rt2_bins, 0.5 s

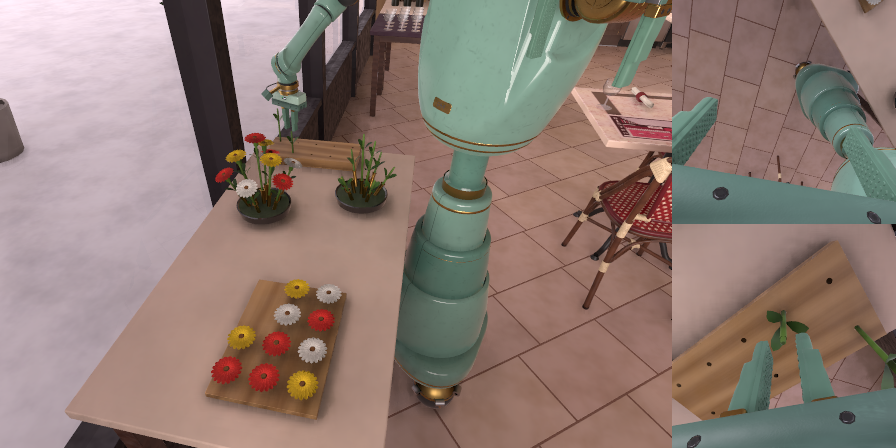R 329 -504 938, 0 0 -100, 46 -89 0, 22. L 312 386 1394, 0 0 -100, 0 -100 0, 110. Base. Camera 817 685 1551, -38 -68 -63, -87 49 0

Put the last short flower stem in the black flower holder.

0 130 127 111 128 128 128 218 128 128 128 128 128 128 0 128 128 128
